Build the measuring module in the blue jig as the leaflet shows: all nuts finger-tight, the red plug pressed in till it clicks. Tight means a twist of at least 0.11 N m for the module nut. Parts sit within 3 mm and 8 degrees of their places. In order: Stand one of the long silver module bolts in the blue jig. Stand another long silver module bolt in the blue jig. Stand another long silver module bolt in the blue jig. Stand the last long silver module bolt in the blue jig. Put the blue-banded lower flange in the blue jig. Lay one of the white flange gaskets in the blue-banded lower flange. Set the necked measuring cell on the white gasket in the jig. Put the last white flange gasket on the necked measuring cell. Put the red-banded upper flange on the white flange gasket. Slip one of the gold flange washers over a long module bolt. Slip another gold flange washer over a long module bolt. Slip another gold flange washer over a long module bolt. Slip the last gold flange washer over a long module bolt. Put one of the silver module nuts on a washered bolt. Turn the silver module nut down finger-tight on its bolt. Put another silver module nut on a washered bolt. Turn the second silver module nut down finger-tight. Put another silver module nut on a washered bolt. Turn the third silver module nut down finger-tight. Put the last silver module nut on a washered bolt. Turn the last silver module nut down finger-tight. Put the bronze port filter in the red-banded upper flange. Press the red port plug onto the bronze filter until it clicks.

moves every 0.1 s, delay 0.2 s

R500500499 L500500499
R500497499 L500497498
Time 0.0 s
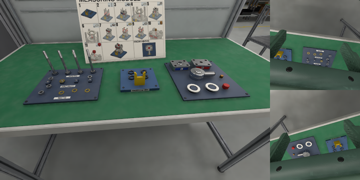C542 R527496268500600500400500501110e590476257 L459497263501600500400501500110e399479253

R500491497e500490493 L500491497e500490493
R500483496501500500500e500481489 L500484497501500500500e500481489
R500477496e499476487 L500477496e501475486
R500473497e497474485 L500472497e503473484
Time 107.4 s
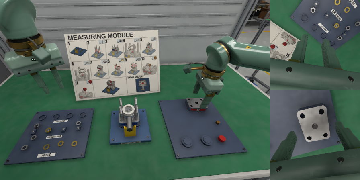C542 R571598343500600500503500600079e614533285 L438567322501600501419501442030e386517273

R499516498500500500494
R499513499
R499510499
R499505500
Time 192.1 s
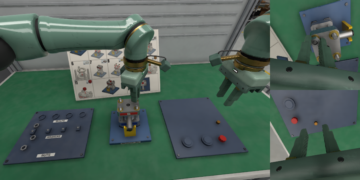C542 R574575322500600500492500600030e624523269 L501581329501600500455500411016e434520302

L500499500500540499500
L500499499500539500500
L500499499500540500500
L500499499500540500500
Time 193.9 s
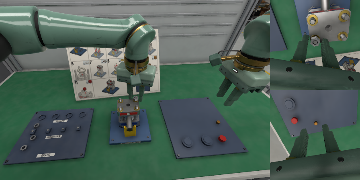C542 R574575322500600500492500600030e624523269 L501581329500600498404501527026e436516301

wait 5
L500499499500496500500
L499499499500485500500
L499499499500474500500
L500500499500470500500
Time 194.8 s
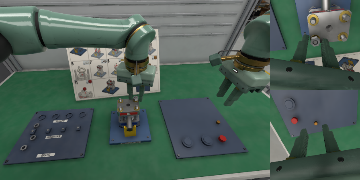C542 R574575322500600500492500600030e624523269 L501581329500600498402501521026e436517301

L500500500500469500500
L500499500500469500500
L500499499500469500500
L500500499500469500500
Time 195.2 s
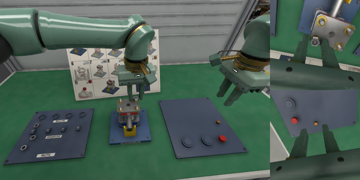C542 R574575322500600500492500600030e624523269 L501582329501600498403500477026e435517301

L500500499500469500500
L500500499500469500500
L500499499500469500500
L500499500500469501500
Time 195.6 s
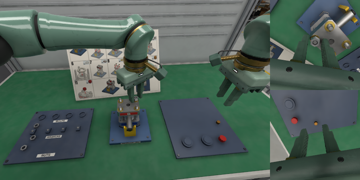C542 R574575322500600500492500600030e624523269 L501582329501600499423500436026e435518302

L500499500500469501500
L500500499500470500500
L500500499500470500500
L500499499500469500500
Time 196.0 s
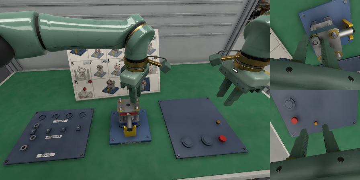C542 R574575322500600500492500600030e624523269 L501581329501600499461500408026e435519302

L500499499500469500500
L499500499500469500500
L499500500500469500500
L500499500500469500500
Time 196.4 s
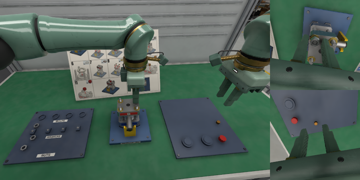C542 R574575322500600500492500600030e624523269 L501581328501600499506499400026e434520302

L500499500500469500500
L500500499500469500500
L500500499500469501500
L500499500500469501500
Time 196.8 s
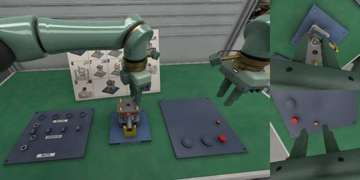C542 R574575322500600500492500600030e624523269 L501581329501600500550499413026e433521302

L500499500500469500500
L500500499500470500500
L500500499500470500500
L500499500500473500500
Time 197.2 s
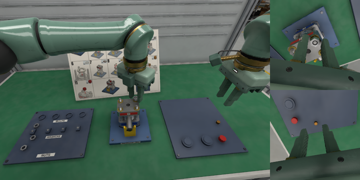C542 R574575322500600500492500600030e624523269 L501581329501600500584499445026e433522303

L500499500500484500500
hold
hold
hold
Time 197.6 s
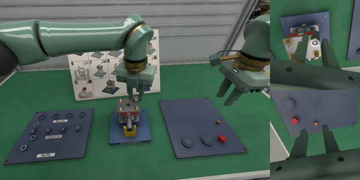C542 R574575322500600500492500600030e624523269 L502581329501600500596499474026e433524303

hold
L499500499
hold
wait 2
L500499499500500500495
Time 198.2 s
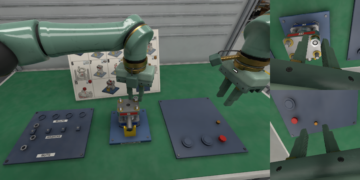C542 R574575322500600500492500600030e624523269 L502582329501600500596500473026e433524303

hold
L500499500500500500495
hold
L500500499501500500495
hold
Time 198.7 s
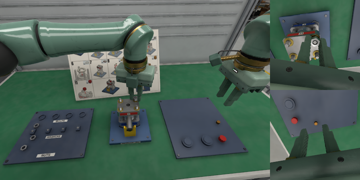C542 R574575322500600500492500600030e624523269 L502581329501600500596499473017e433524303

L500500500500500500495
L500499500500500500504
L500499500500500500500
hold
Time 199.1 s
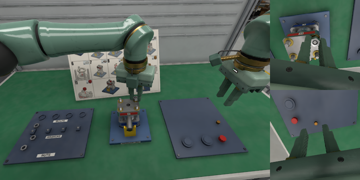C542 R574575322500600500492500600030e624523269 L502582329500600501596500473016e433524303

hold
hold
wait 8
L500500499500505500500
L500500499500520500500
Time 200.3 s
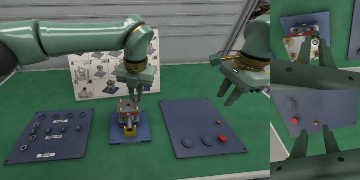C542 R574575322500600500492500600030e624523269 L502581329500600500596500473016e433524303

L500500499500533500500
L500500500500539500500
L500500500500540500500
L500500499500540499500
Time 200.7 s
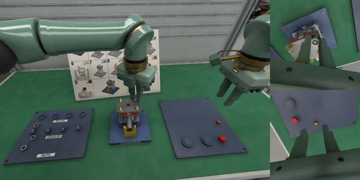C542 R574575322500600500492500600030e624523269 L502582329500600500582500442016e433522303

L500500499500540499500
L500500500500540500500
L500500500500540500500
L500500499500540499500
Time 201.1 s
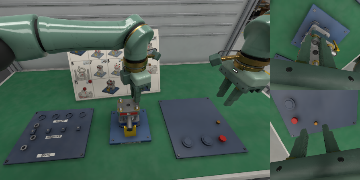C542 R574575322500600500492500600030e624523269 L501582329501600500535500406016e434521302

L499499499500540499500
L500499499500540499500
L500500499500539500500
L500500499500540500500
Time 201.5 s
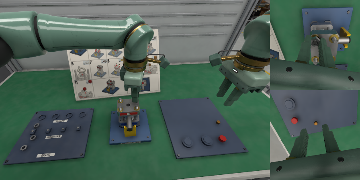C542 R574575322500600500492500600030e624523269 L501582329501600499476500403016e434519302

L500499500500540500500
L499499500500540500500
L499500500500540500500
L500499499500540499500
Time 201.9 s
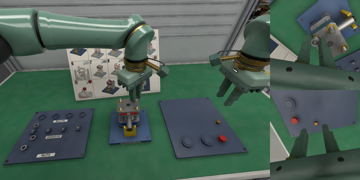C542 R574575322500600500492500600030e624523269 L501582329501600499426500433016e435517301

L500499499500540500500
L499500500500540500500
L499500500500539500500
L499499500500534500500
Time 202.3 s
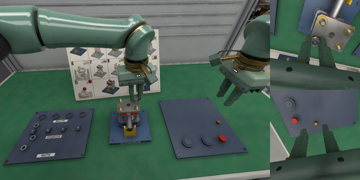C542 R574575322500600500492500600030e624523269 L501582329500600498401500487016e436516301

L500499499500520500500
L500499499500507500500
hold
hold
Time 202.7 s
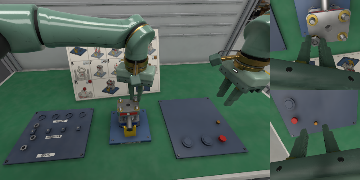C542 R574575322500600500492500600030e624523269 L501582329500600498404501526016e436515301

L500499499500500500515
L500499499500500500510
hold
hold
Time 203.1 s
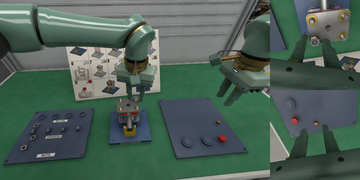C542 R574575322500600500492500600030e624523269 L501582329500600498404500527031e436515301

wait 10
L500500500500496500500
L500500500500485500500
L500500499500474500500
L499499499500469500500
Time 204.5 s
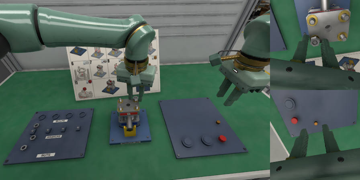C542 R574575322500600500492500600030e624523269 L501582329500600498403501525026e436515301

L499499500500469500500
L500499500500469500500
L500499500500469500500
L500499499500469500500
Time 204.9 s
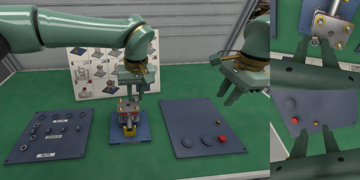C542 R574575322500600500492500600030e624523269 L501582329501600498401500483026e435516301

L500500499500469500500
L500500499500469501500
L500500499500470501500
L500499500500470500500
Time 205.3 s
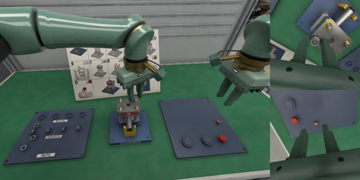C542 R574575322500600500492500600030e624523269 L501582329501600499420500440026e435517301

L500499500500469500500
L500500499500469500500
L500500499500469500500
L500499499500469500500
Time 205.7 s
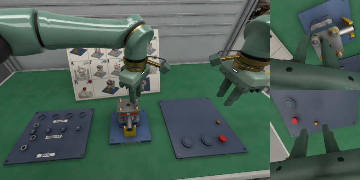C542 R574575322500600500492500600030e624523269 L501582329501600499455499411026e435517301

L500499499500469500500
L500500499500469500500
L500500500500469500500
L500499500500469501500
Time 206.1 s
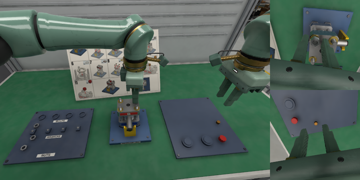C542 R574575322500600500492500600030e624523269 L501582329501600499500499400026e434518302

L500499499500469501500
L501500499501470500500
L500500500501470500500
L499499500500469500500
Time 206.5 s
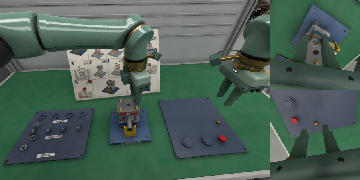C542 R574575322500600500492500600030e624523269 L501582329501600500545499411026e434519302

L500499500500469500500
L500500499500469500500
L500500499500469500500
L499499499500473500500
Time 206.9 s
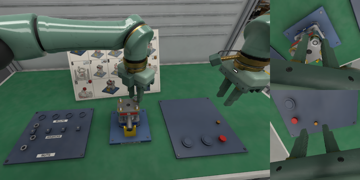C542 R574575322500600500492500600030e624523269 L502582329501600501580500440026e434520302

L499499500500484500500
hold
hold
hold
